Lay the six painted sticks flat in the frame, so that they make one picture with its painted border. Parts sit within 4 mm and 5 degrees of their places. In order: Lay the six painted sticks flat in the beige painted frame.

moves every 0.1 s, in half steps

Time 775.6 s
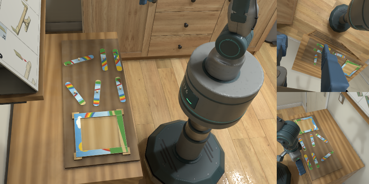C552 R527711540500600500534500406090e602606497

R503498499500500500460
R499504496500500500460
R493512489500500500460
R484528479
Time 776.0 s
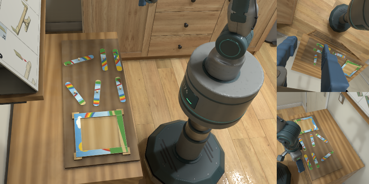C552 R526713539500600500534500406058e601606497

R474544472500502500460
R464562464500504500476
R459574460499506502500
R458584456499506502500
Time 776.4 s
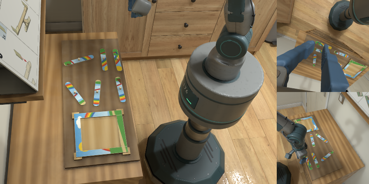C552 R518726532501600500531500405026e592609499

R458588455499506502500
R459590456499506502500
R461592457499508502500
R466596461499508502500
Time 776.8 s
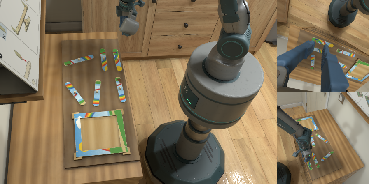C552 R510745524501600500526500403026e577614501

R469598462499506502500
R473592468499504502500
R479580476499504504500
R485560486
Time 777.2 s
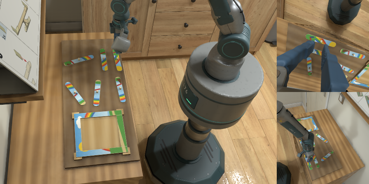C552 R504763518501600500523500403026e563623502

R492542492500502502500
R495522495
hold
hold
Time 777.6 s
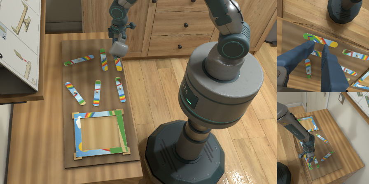C552 R503768517501600500522500403026e558627503

hold
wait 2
R502496498
R504494499
hold
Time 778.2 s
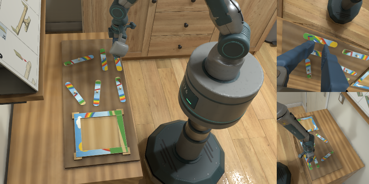C552 R503767517500600500522500403026e558626503

hold
hold
R502502498
R502508498502502500500
R504516501
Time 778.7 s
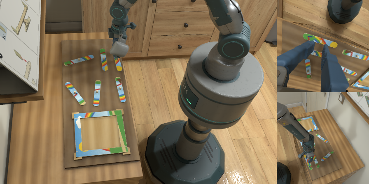C552 R503768518500600500522500402026e558627503

R504522501
R503530503
R502534500500502502500
R502532500
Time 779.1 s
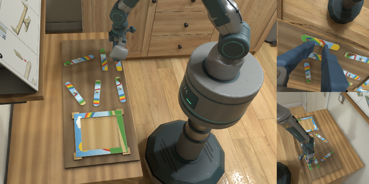C552 R504774518500600500521500402026e554630504

R502526500
R502520500
R502512498
R502504498
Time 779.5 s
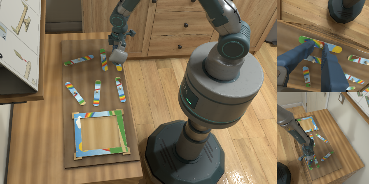C552 R503779518500600500521500402026e552633505

hold
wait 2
R502500498
R502502498
R502502498
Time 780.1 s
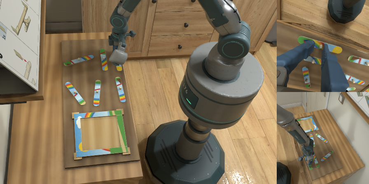C552 R504780518500600500521500402026e551633505

R502500498
R502500498
R502500498
R502500500
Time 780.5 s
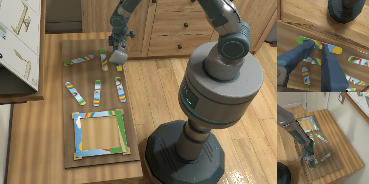C552 R504780518500600500521500402026e551634505

R502500500
R502500500
R502500498
hold
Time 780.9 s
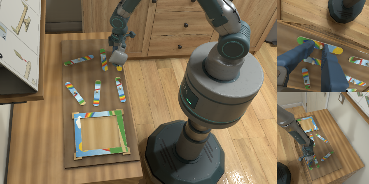C552 R504781518500600500521500402026e550634505

hold
R502500498
hold
R502502498
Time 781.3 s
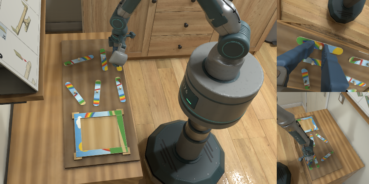C552 R504781518500600500521500402026e550634505

hold
R502500498
R502500498
hold
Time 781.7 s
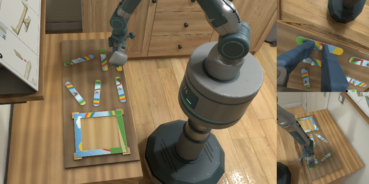C552 R504782518500600500521500402026e550635505

R502500500
R502498498
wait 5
R502496500500500500474
hold
hold
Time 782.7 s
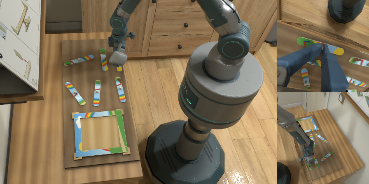C552 R504782518500600500521500402000e550635505

hold
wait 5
R502494498
R502490498
R502490498
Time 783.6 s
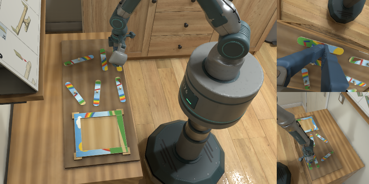C552 R504781518500600500521500402000e550634505

R502490500
hold
hold
R502498498
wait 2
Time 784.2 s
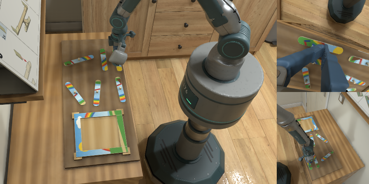C552 R503780518500600500521500402000e551634505

R502498498496500499514
R505498497490500498500
R505498497484500497500
R505498497478500496500
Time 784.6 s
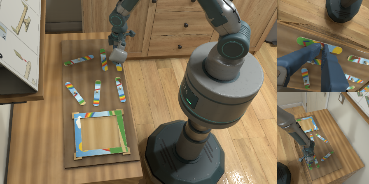C552 R504780518501600494521494402014e551634507

R503498494475500494500
R503500494475500494500
R503500492474500495500
R503498494476500496500
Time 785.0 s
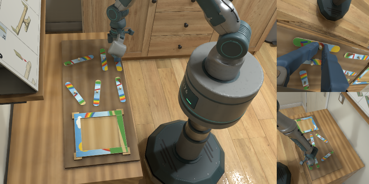C552 R504781517505597477520477405014e549638513

R502498498480500497500
R502496498486500497500
R504498498492500500500
hold
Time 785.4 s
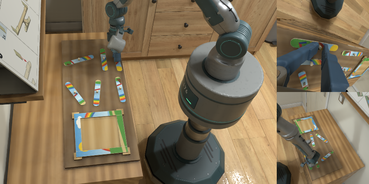C552 R504781517507594467519466408014e548640517

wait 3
R502498500
R502500500
hold
R502500500
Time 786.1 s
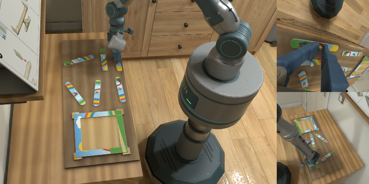C552 R504781517507594467520466408014e548641517

R502500500
R502500500
R502500500
hold
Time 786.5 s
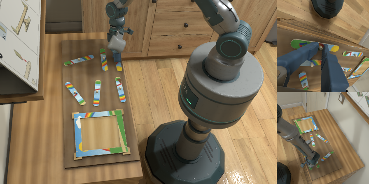C552 R504782517507594467520466408014e548641518

R502500498
R502500498
hold
R502500498
R502498498
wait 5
R502498498500500500494
hold
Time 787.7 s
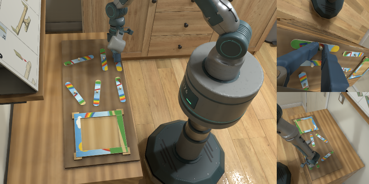C552 R504782517507594467519466408014e548641518

hold
hold
hold
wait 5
R504494500
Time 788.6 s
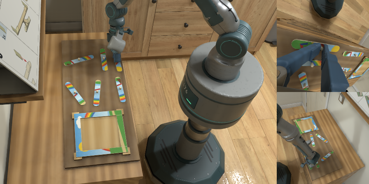C552 R504782517507594467519466408008e548641518

R504490500
R502486500500500500500
R502482498
R502480498
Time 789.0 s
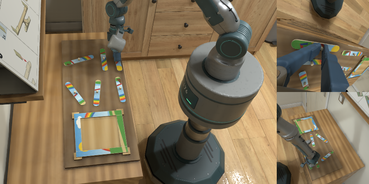C552 R504780517507594467519466408008e549640517

R502480496
R502484498
R502488498
hold
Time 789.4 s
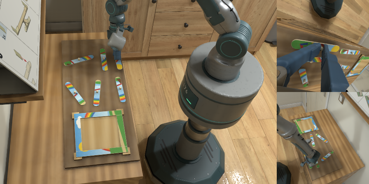C552 R504777517507594467519466408008e550638517

R502494498
hold
hold
hold
R502488496
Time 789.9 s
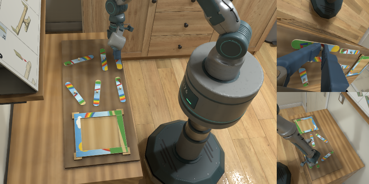C552 R504777517507594467519466408008e550638516

R502480490
R498474472500504500500
R497476450500508500500
R492478422500520500500
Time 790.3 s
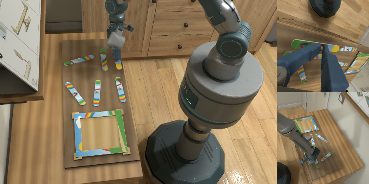C552 R503773512506594467517466407008e552635513

R490480404500530500500
R491484398498536500500
R489488403498538500500
R490492408498538500500
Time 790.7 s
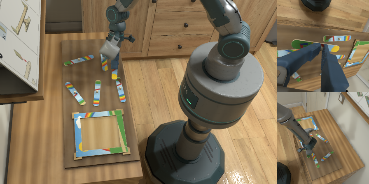C552 R501770493499594466495466406008e553630502

R490494412498538500500
R492494416499538503500
R494492419499538503500
R494492423498538501500
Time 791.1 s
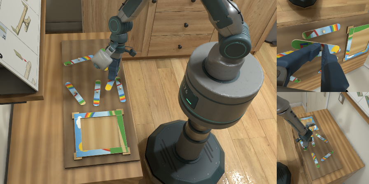C552 R498769476490594467471466411008e555628492

R493494426498538501500
R493498428498538501500
R495500426500538500500
R495500427500538500500
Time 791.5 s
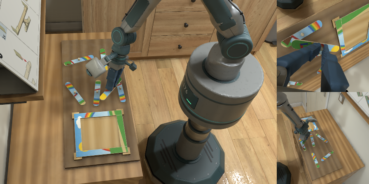C552 R497769461482594471448466422008e556626483

R495498426500538503500
R494496428500538503500
R492494428499536502500
R492496432499534502500
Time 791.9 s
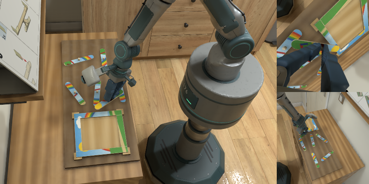C552 R495769447474594477429466438008e558626472

R493498436499532502500
R495500442500528500500
R496500453500522500500
R496500460499518502500
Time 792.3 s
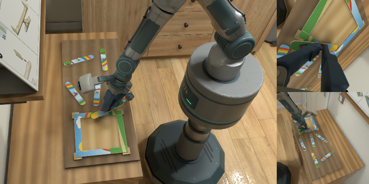C552 R494770435470594482419466453008e559627463

R498500463499518502500
R498500460498518499500
R497500458500520500500
R496500456500520500500
